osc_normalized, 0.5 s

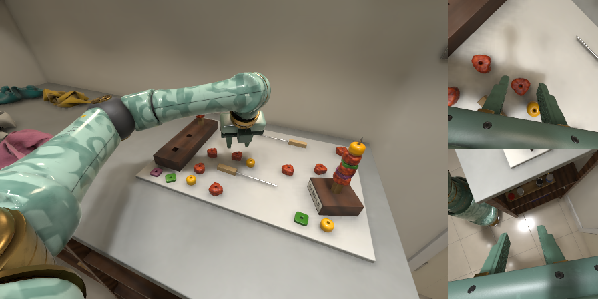R 545 -325 248, -4 42 -91, 100 8 0, 44. L 591 317 74, 31 30 -90, 72 -70 1, 44. Base. Head 38 37. Camera 189 54 405, 63 50 -60, 62 -79 0

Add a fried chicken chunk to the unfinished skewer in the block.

[0.000, 0.000, 0.000, 0.000, 0.000, 0.000, 0.21, 0.001, -0.005, -0.210, 0.000, 0.000, 0.000, 0.21, 0.000, 0.000, 0.000, 0.000, 0.000]
